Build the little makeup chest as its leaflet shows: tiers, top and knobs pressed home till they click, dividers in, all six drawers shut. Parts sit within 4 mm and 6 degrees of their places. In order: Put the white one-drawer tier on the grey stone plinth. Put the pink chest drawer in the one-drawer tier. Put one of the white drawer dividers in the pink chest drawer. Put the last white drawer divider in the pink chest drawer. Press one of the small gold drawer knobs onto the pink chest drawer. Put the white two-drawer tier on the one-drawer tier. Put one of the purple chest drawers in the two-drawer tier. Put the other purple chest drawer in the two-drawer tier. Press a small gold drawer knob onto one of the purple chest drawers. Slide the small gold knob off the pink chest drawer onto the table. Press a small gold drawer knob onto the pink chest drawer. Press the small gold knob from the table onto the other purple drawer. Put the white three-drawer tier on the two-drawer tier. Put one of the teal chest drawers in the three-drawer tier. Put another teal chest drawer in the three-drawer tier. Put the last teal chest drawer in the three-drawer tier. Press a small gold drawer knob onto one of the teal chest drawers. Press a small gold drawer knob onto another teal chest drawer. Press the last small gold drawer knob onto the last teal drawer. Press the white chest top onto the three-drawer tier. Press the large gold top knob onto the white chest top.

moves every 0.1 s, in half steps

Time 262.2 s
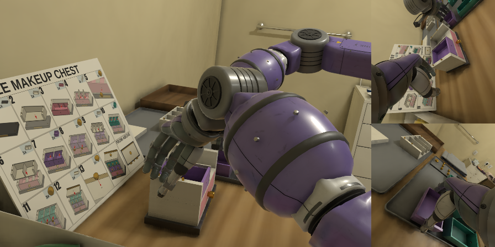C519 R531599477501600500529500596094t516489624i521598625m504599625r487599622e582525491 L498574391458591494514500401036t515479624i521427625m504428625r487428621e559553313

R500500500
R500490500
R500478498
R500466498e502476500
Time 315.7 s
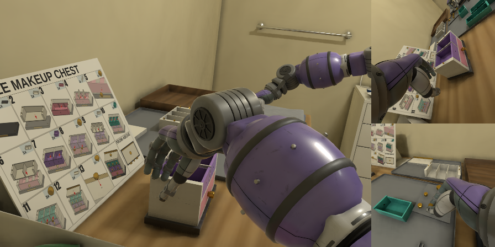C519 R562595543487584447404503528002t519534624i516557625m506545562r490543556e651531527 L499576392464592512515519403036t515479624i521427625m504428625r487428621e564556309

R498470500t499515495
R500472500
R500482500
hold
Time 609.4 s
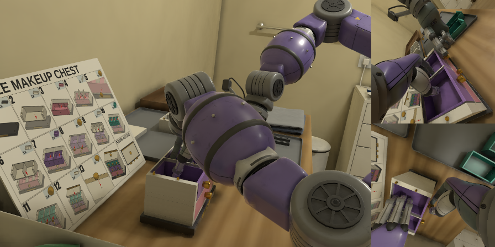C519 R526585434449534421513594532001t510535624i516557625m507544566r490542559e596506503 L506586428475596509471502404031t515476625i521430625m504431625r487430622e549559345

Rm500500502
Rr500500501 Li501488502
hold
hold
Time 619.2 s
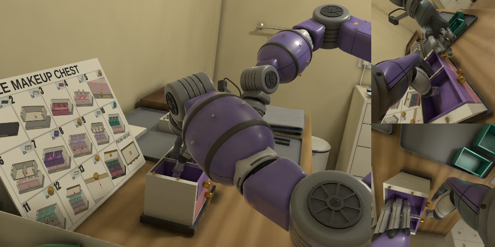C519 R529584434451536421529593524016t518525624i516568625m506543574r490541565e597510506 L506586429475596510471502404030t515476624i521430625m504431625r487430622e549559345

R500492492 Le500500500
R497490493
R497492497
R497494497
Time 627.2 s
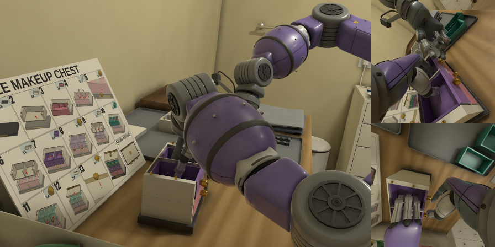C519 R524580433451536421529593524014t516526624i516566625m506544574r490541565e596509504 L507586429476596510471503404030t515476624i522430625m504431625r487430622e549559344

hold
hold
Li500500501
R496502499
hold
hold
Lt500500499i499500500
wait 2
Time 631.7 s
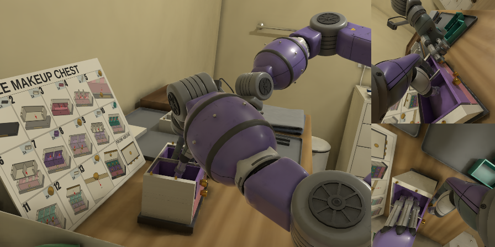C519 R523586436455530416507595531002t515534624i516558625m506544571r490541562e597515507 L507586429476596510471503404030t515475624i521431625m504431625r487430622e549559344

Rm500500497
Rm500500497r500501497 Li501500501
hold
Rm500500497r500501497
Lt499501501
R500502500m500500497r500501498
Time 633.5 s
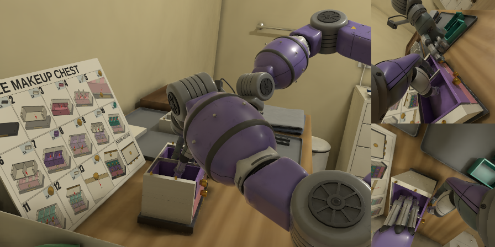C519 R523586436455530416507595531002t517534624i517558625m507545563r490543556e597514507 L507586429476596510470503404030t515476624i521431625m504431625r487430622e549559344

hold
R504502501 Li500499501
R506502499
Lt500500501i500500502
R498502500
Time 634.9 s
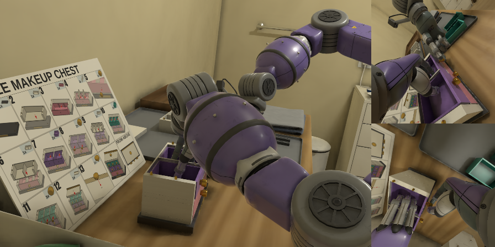C519 R525586436455530416507595531002t516535624i517558625m507545563r490543556e598513507 L507586429475596510471502404030t515475625i521430625m504431625r487430622e549559344

hold
R496502501
R494502501
R493502503 Lt500501500
hold
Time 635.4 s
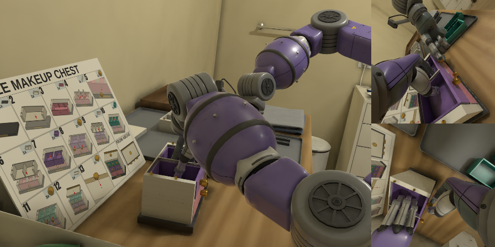C519 R524586436455530416507595531002t516535624i517558625m507545563r490543556e598514507 L507586429475596510471502404030t515475624i521430625m504431625r487430622e549559344

R496502501
Li501500501
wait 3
R496502501
hold
R494502501
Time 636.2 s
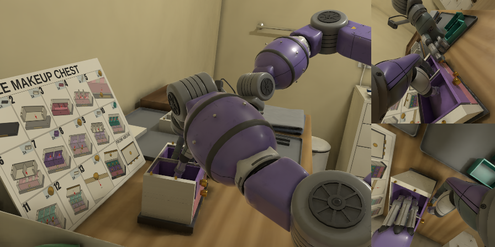C519 R524586436455530416507595531002t516535624i517558625m507545563r490543556e598514507 L507586429476596510471503404030t515476624i521431625m504431625r487430622e549559344

R494502501
hold
hold
R496502501
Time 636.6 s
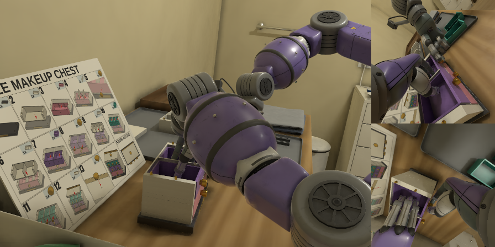C519 R523586436455530416507595531002t515535624i517558625m507545563r490543556e597514507 L507586429475596510471503404030t515476624i521431625m504431625r487430622e549559344

R494502501
hold
hold
hold
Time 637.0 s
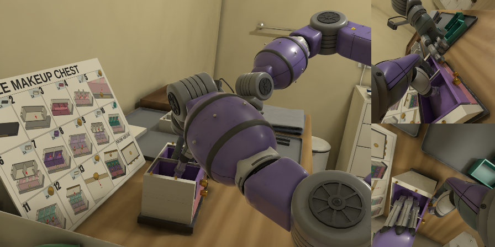C519 R523586436455530416507595531002t515535624i517558625m507545563r490543556e597514507 L507586429475596510471503404030t515476624i521431625m504431625r487430622e549559344

R494502501 Li500499501
hold
Rt503515495
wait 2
R494502501 Lt501500500i501499501
hold
R491502502
hold
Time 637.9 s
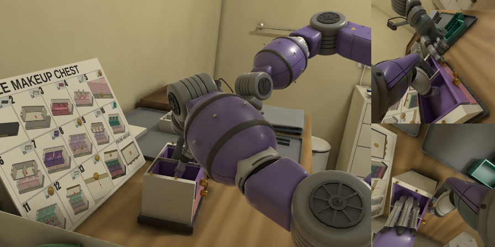C519 R523586436456530416507595531002t515534624i517558625m507545563r490543556e597514507 L507586429475596510471503404030t515476624i521431626m504431625r487430622e549559344

hold
Rt504517494i502485494
R489502502i502484494
Rt504518494i502483494 Li501498500
Rt505518494
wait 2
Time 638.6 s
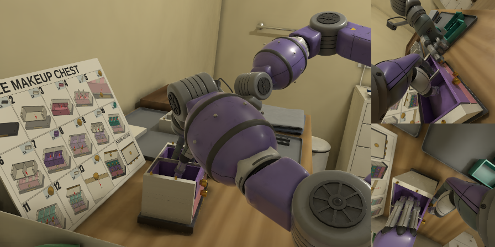C519 R523586436456531416507595531002t514534624i516558625m507545563r490543556e597515507 L507586429475596510471502404030t515475624i521430625m504431625r487430622e549559344

Rt506520492i504481492 Li502499501
R489502502t506522491i504480491
R487502501
R485500503i501479491 Li501500501
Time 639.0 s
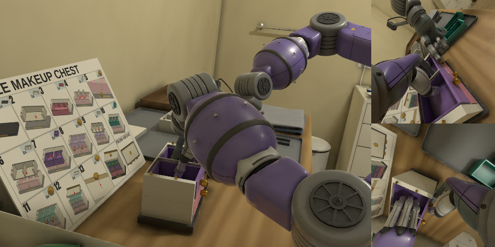C519 R523586436456531416507595531002t515534624i520557625m507545563r490543556e597515507 L507586429475596510471502404030t516475624i521430625m504431625r487430622e549559344

Lt500501500
R485500503
Lt499500500i501500501
Lt499500500
Rt507522492
hold
R485502503 Li501499501
R483502502
Rt508522492
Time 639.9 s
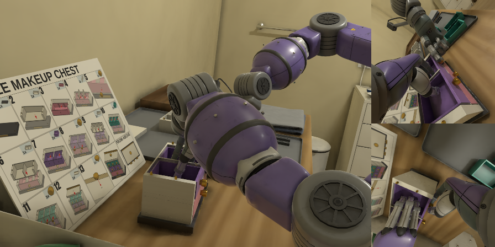C519 R522586437456531416507595531002t514534624i519557625m507545563r490543556e597515507 L507586429475596510471503404030t515476624i521431625m504431625r487430622e549559344

R483500502
Rt509523491i501480491
hold
Rt503522492
hold
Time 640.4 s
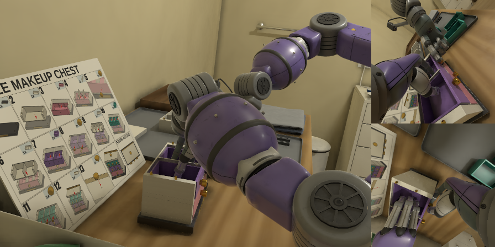C519 R523586436457531415508595531002t515534624i521557625m507545563r490543556e597515507 L507586429475596510471503404030t515476624i521431625m504431625r487430622e549559344

R483500504t501520493i498482492
Rt502518494i498483493
R487500501t503517494i499484493
hold
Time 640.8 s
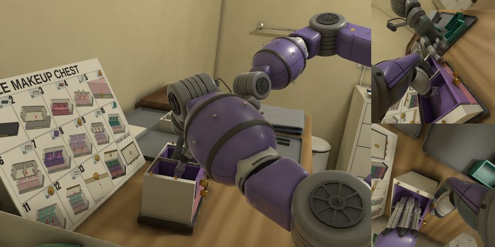C519 R522586437456531416507595531002t512534624i516558625m507545563r490543556e597515507 L507586429475596510471503404030t515476624i521431625m504431625r487430622e549559344

R494500501t506516495
Rt505516495i503484494
hold
Rt504515495i503485494
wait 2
R494500499
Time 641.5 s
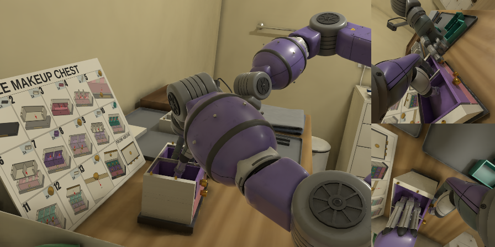C519 R522586437456531416507595531002t513534624i517558625m507545563r490543556e597515507 L507586429475596510471503404030t515476624i521431625m504431625r487430622e549559344

R496500499
R498502500
R498502500
Rt502515495
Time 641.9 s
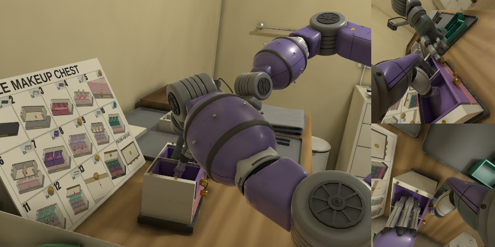C519 R522586437455530416507595531002t514534624i517558625m507545563r490543556e597515507 L507586429476596510471503404030t515476624i521431625m504431625r487430622e549559344

hold
Li501498501
hold
hold
R498502500t501515495
R500502500
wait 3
Rt500515495
hold
R500504498
Li500498500
hold
Rt499515495
Lt501500500
Li501499501
hold
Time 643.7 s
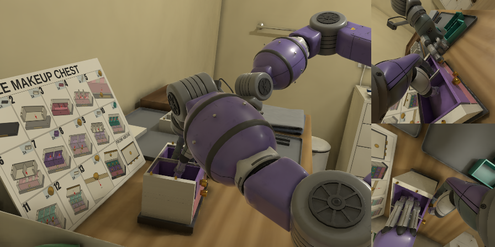C519 R522586437455530416507595531002t513534624i517558625m507545563r490543556e597515507 L507586429475596510471502404030t515475624i521430625m504431625r487430622e549559344

hold
R498504500 Li501499502
Lt501501501
R500506498t498515495
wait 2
Lt500500499
Li500498501
hold
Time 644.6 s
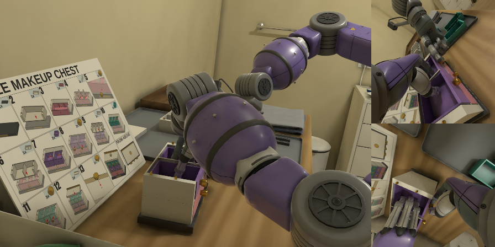C519 R522586437455530416507595530003t513534624i517557625m507545563r490543556e597515507 L507586429476596510470503405030t515476624i521431626m504431625r487430622e549559344

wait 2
R499504498
R498504500
R496504499
R494504499 Li501497500
hold
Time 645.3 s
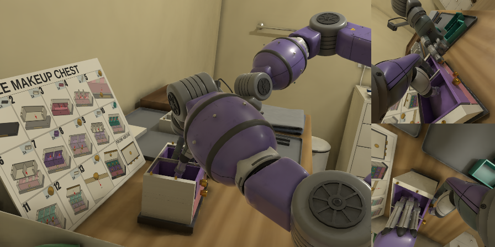C519 R522586437455530416507595531002t512534624i517557625m507545563r490543556e597515507 L507586429476596510470503405030t515476624i521431626m504431625r487430622e549559344

R494504499
Lt500500501
hold
hold
hold
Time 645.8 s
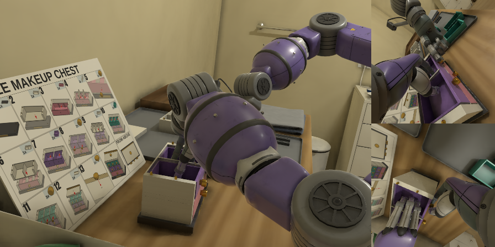C519 R522586437455530416507595531002t512534624i517557625m507545563r490543556e597515507 L507586429475596509471502404030t515475624i521430625m504431625r487430622e549559344

Rt499511496i501489496 Li501499501
Rt500504499i501496499
Rt500499500i500501500 Li501499502
Rt500499500
Rt500499500i500502500 Lt499501500
Rt500498500i500502500
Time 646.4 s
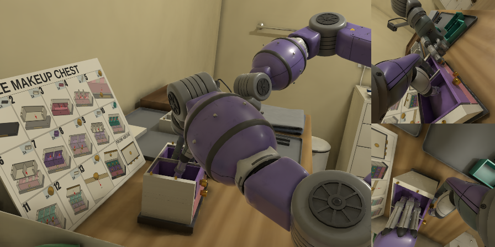C519 R522586436455530416507595531006t511531624i517559625m507545563r490543556e597515507 L507586429475596510471503404030t515476625i521431626m504431625r487430622e549559344

Rt501495500i500507500m500500502r500499502
Rt502494500i499510500m500501504r500499505
Rt502496500i498510500m500499507r500499505 Lt501500500
Rt502498500i498509500m500498508r500499506
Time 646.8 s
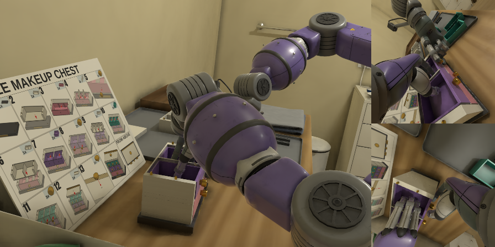C519 R522586436455530416507595531016t513525624i515569625m507544568r490541561e597515506 L507586429476596510471503404030t515476625i521431626m504431625r487430622e549559344

Rm500498506r500499505
Rt501500500i499501500m500500502r500499504 Li501498500
Rt501500500i500497500m499500502
hold
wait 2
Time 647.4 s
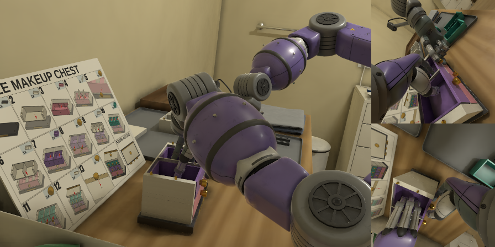C519 R522586436455530416507595531016t515525624i515570625m506543574r490540565e597515507 L507586429475596510471502404030t515476624i521430625m504431625r487430622e549559344

R502500500 L497522495i501499501
R506500499 L497518495
R512500501 L497512495
R516500500 L497504495
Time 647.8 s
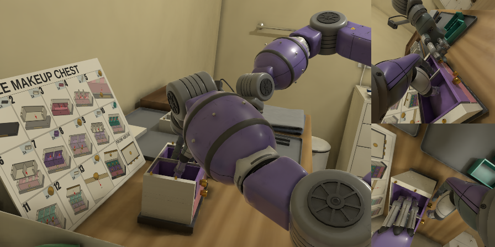C519 R524586436455530416507595531016t515525624i515570625m506543574r490540565e598514507 L506586429476597509471502404031t515476625i521429626m504431625r487430622e549558344

R518498500500498502500 L497494497
R518496500501496502500 L497482497i500501500
R516494504503494505500 L498468500i500502500
R515496506506490508500 L498462500i499502499
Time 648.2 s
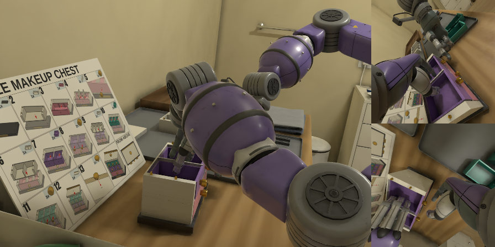C519 R528585437457530415503595532016t515525624i515570625m506543574r490540565e600513509 L506581428475597508471500404031t515476625i522430626m504431625r487430622e548556345

R510496510508484510500 L499456498
R507494514509480512500 L497454493
R504494517512478517500e512500509 L494458480
R504494517514474520500 L489460467501500502500
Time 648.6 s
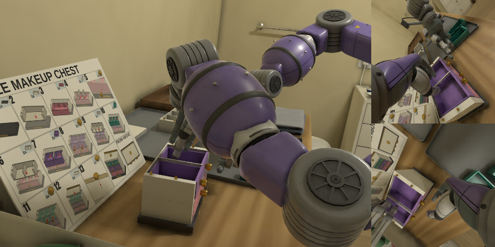C519 R529584440467534412487591539016t515525624i515570625m506543574r490540565e603513511 L505572425475597508471500404030t515476625i521431625m504431625r487430622e546552345

R500492518514472520500 L483464451
R499492520514472520500 L479468440501500504500
R500490518514472520500 L476474433501498504500
R500490518516472520500 L477484431501498504500
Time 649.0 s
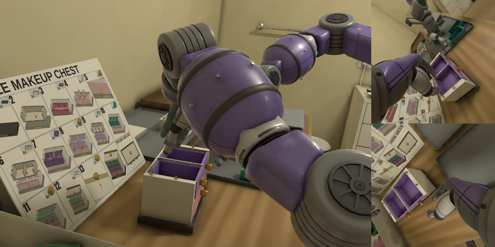C519 R530582444481539410466583544016t515525624i515570625m506543574r490540565e606515514 L500565412472596509471501404030t515476625i521431625m504431625r487430622e547549337

R499490520516472520500 L473494428499500504500
R499490522516472518500 L472500426499500504500
R499492522514472518500 L474504426501500504500
R499492522514472518500 L477506431501500504500e516496458
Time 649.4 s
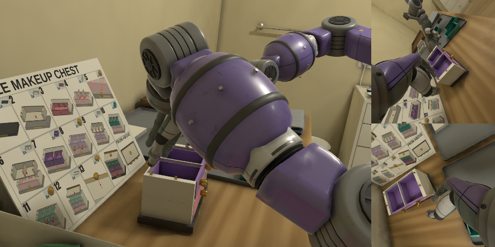C519 R530581448493548413446572544016t515525624i515570625m506543574r490540565e609516516 L494565397469594510471500404030t515476625i521431625m504431625r487430622e550549328

R498494524516470518500e509504506 L481504442
R497492524516470518500 L486502462501500502500
R496492526514470518500 L492502480
R496494526514472518500
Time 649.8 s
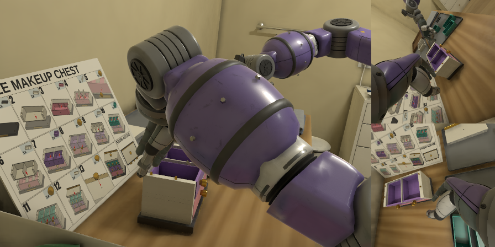C519 R530579454505558419428558537016t515525624i515570625m506543574r490540565e611517517 L492566390467594511471501404030t515476625i521431625m504431625r487430622e552548323

R494492525516472518500
R492492525516472518500
R492494527516470518500
R494496527515472516500
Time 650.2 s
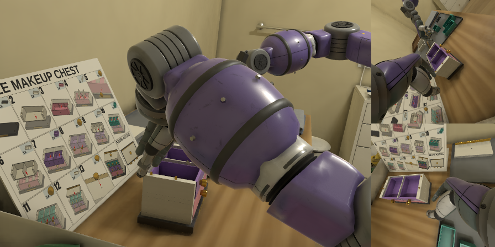C519 R529578460513569428414544526016t515525624i515570625m506543574r490540565e612519518 L492566390467594510471500404030t515476625i521431625m504431625r487430622e552548323

R496498518508482510500
hold
hold
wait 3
R502498500
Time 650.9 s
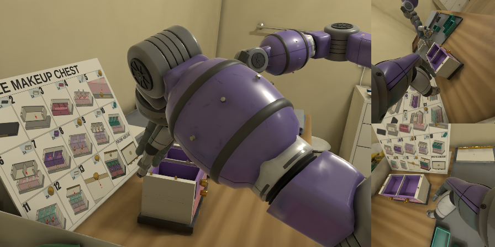C519 R529578462515570431412541523016t515525624i515570625m506543574r490540565e612520518 L492566390467594510471500404030t515476625i521431625m504431625r487430622e552548323

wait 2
R500500498
hold
R500500502501498502500
R495498513506488508500
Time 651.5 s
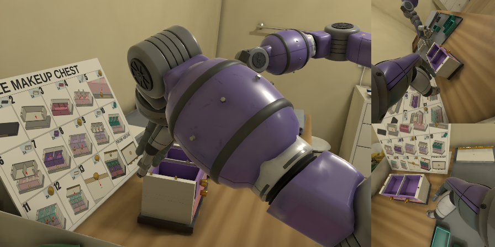C519 R529578462515571431411540523016t515525624i515570625m506543574r490540565e613520518 L492566390467594510471500404030t515476625i521431625m504431625r487430622e552548323

R488494524513478513500e494500499
R487496530517472516500
R486496532517470516500
R486496534516470518500
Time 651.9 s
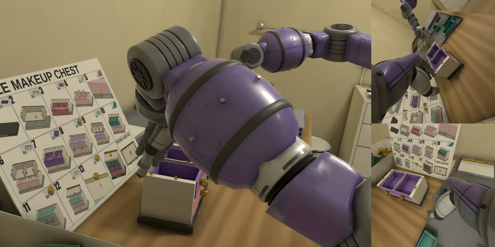C519 R527577468518580442405528509016t515525624i515570625m506543574r490540565e612521518 L492566390467594510471501404030t515476625i521431625m504431625r487430622e552548323

R486498534514470518500
R486498536515470516500
R486500536517472516500
R486500536516470518500e493502496
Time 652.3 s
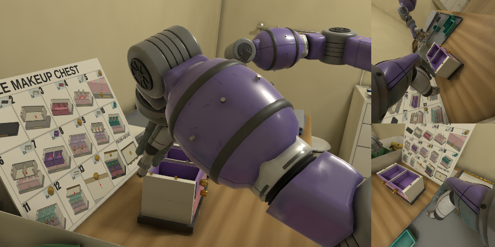C519 R524577476519588456402516490016t515525624i515570625m506543574r490540565e611523517 L492566390467594510471500404030t515476625i521431625m504431625r487430622e552548323

R486502534517470516500
R488502536517470516500
R489502539516470518500
R489500539516470518500
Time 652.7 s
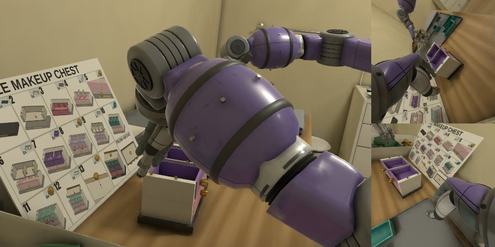C519 R521578485515595471405506469016t515525624i515570625m506543574r490540565e609525516 L492566390467594510471500404030t515476625i521431625m504431625r487430622e552548323

R491502537515472516500
R492502535514472518500
R492504535514470518500
R493504537516470518500
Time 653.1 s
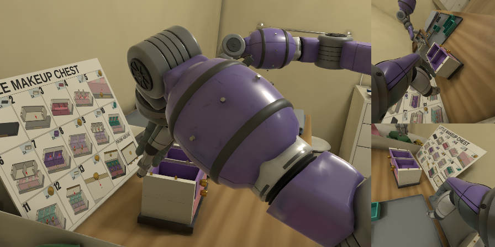C519 R519578493508598485413499450016t515525624i515570625m506543574r490540565e608527516 L492566390467594510471500404030t515476625i521431625m504431625r487430622e552548323

R493506537517470516500
R494504536516472518500
R494504536516472518500
R496504536514472518500
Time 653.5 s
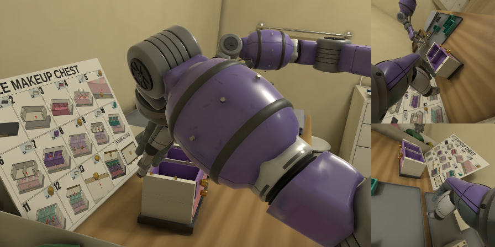C519 R517579501497600497426496432016t515525624i515570625m506543574r490540565e607529516 L492566390467594510471500404030t515476625i521431625m504431625r487430622e552548323

R496504536514470518500
R498506536516470518500e498502500
R498506534516472518500
R500504535516472520500
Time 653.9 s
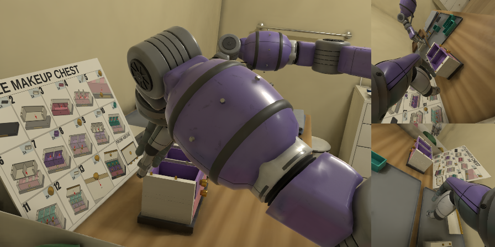C519 R516580509483598506444496417016t515525624i515570625m506543574r490540565e607531515 L492566390467594510471500404030t515476625i521431625m504431625r487430622e552548323

R500504535514472520500
R500504537516470520500
R499504533514472518500
R500504527511478513500
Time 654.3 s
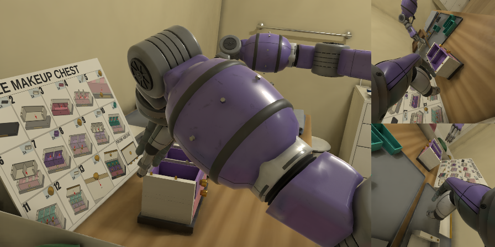C519 R515581517467594511463498407016t515525624i515570625m506543574r490540565e607533515 L492566390467594510471500404030t515476625i521431625m504431625r487430622e552548323

R500502518508486510500
R500502510505492505500
hold
hold
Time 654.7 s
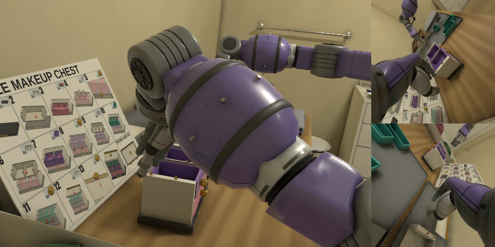C519 R515581520462592512470500405016t515525624i515570625m506543574r490540565e606534515 L492566390467594510471500404030t515476625i521431625m504431625r487430622e552548323

hold
Rt500499500i500501501m500501501
Rt500491502i501509502m500499510r500499505
Rt500478502i501519502m499512533r499502527
Rt500470500i504528500m498542548r498528551
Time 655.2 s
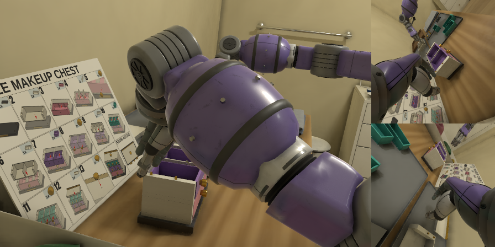C519 R515581520462592513470501405030t515516626i516580627m506543587r490538575e606534515 L492566390467594510471500404030t515476625i521431625m504431625r487430622e552548323

Rt500472497i503523498m498556539r497557549
Ri504516497m499545517r499557527
Ri503507498m500524501r500534506
Rm500512499r500516498
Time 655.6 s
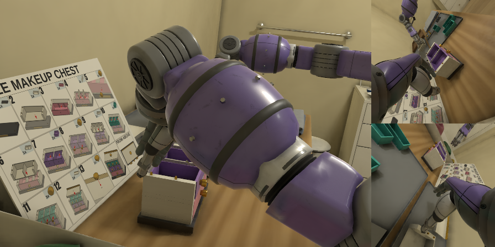C519 R515581520462592513470501405096t515489623i520605625m504599626r488597623e606533515 L492566390467594510471500404030t515476625i521431625m504431625r487430622e552548323

Rr500510498
Rm500504500
hold
L500500498
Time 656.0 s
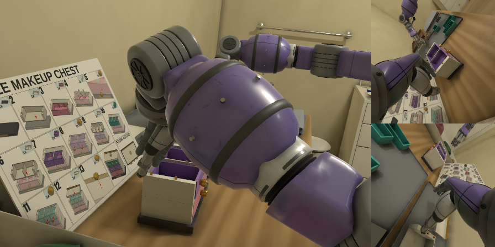C519 R515581520462592513470501405096t515488623i521606624m504606625r488607621e606533515 L492566390467594510471500404030t515476625i521431625m504431625r487430622e552548323

L501500496 B501499500
L501500494 B502497500
L500500492 B502496500
L503500488 B503494500
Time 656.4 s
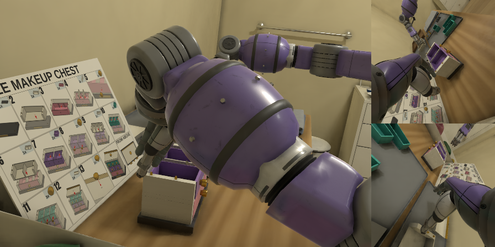C519 R515581521462592513470501405096t515488623i521606624m504606625r488607621e606533516 L492566390467594510471500404030t515476625i521431625m504431625r487430622e552548324

R500500500 L504500484 B504493500
L504500482 B505492500
L505500481 B505491500
L505500477 B505490500
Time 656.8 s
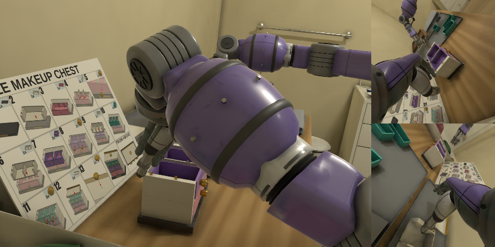C519 R514581525462592513470501405096t515488623i521606624m504606625r488607621e605534520 L492566389467594510471500404030t515476625i521431625m504431625r487430622e552548325

L505500477 B506489500
L506500473 B506488500
L504500472 B507487500
L507500471 B507486500
